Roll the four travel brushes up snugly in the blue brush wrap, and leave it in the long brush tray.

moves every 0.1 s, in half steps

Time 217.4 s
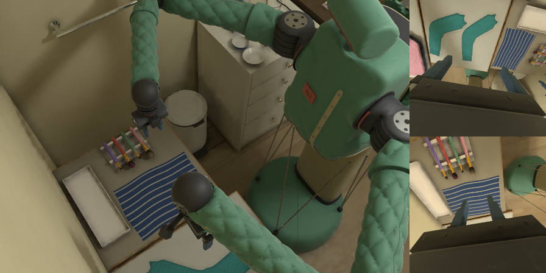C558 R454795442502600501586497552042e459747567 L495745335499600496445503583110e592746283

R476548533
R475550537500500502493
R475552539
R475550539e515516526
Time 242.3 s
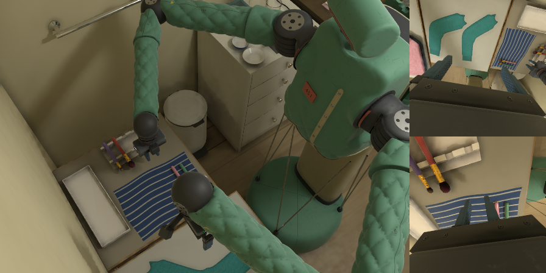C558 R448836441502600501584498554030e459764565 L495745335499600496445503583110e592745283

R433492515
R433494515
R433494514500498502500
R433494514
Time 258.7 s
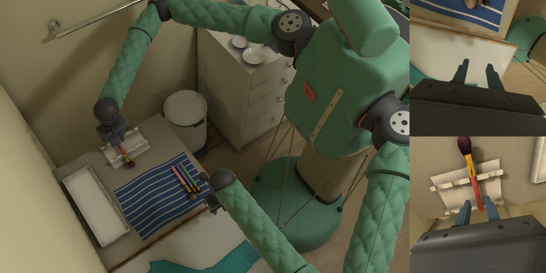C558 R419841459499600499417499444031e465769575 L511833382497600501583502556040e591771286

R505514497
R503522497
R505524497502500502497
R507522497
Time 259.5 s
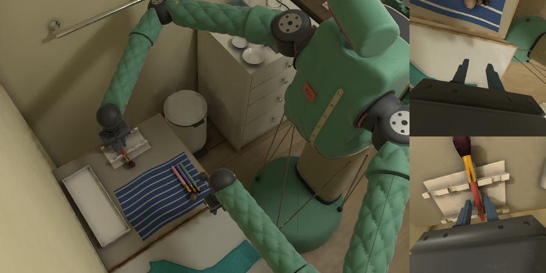C558 R419848458499600499417499444028e465772574 L511833382497600501583502556040e591771286

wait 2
R502496498500500500497
hold
R504496501500500500497
R504496501e494498488
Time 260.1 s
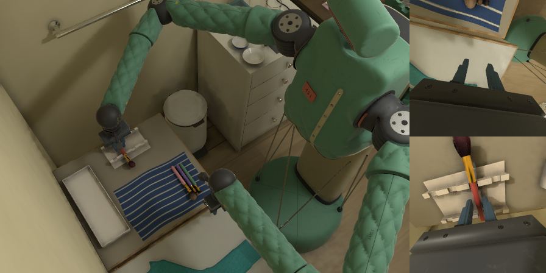C558 R419848458499600499417499444023e465772574 L511833382497600501583502556040e591771286

R502496498500500502497
hold
R504498501500500500497
hold
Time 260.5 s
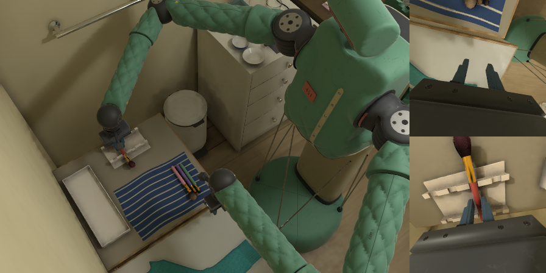C558 R419848458499600499417498444017e465771574 L511833382497600501583502556040e591770286

R502496500500500500497
hold
R502496498500500500497
hold
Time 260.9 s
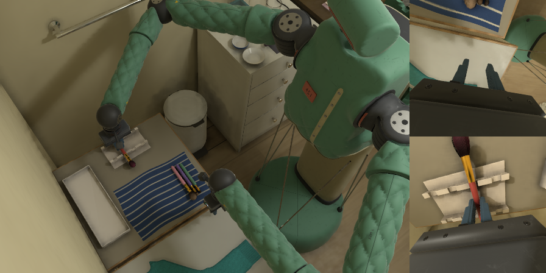C558 R419848458499600499417498444011e465771574 L511833382497600501583502556040e591770286

R502498498500500500497
hold
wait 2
R502486500
R502476500
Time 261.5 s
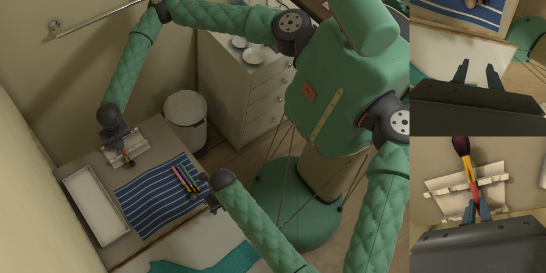C558 R419847458499600499417499444011e465771574 L511833382497600501583502556040e591770286

R502466500
R505460497500498500500
R515460489502486500500
R523462481502472500500
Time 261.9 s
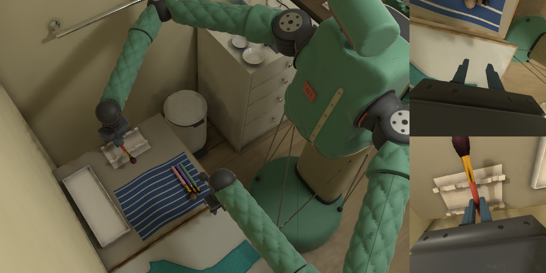C558 R421840457499600499422499438011e465769574 L511833382496600501583502556040e591770286

R534466469500464500500
R541472464500464500500
R540484468500466500500
R534490475500466500500
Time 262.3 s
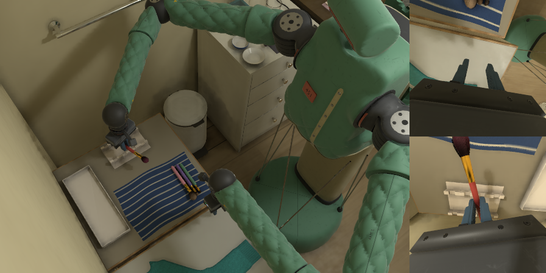C558 R429835451499600499441499419011e463768571 L511833382497600501583502556040e591770286

R530494478500464500500
R528496478500464500500e487500476
R527498480500466500500
R527496480500466500500
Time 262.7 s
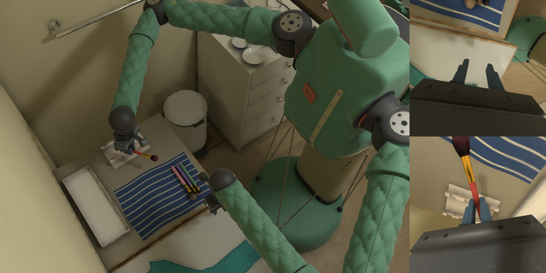C558 R434835447499600499465499406011e461768568 L511833382497600501583502556040e591771286

R525494481498466500500
R525496481500464500500
R524496483500464500500
R522496483500466500500
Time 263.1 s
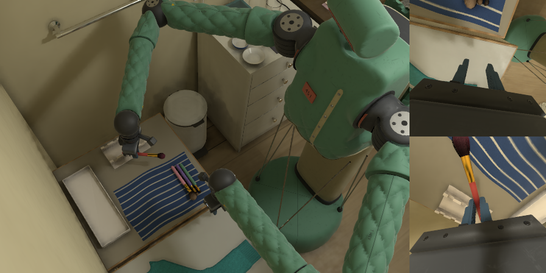C558 R438835443500600498491498400011e460769565 L511833382497600501583502556040e591771286

R522496483500464500500
R522496483500464500500
R524496485500464500500
R524498487500466500500
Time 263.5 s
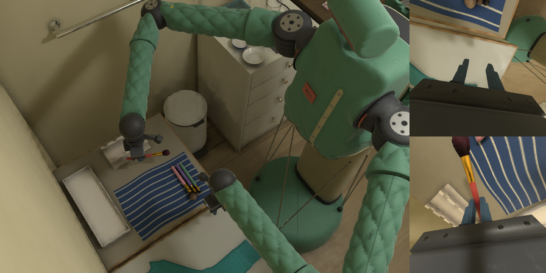C558 R442835440500600499518499402011e459769563 L511833382497600501583502556040e591771286

R522498486500466500500e491498477
R522496485500464500500
R524494485500466500500
R526496485500466500500
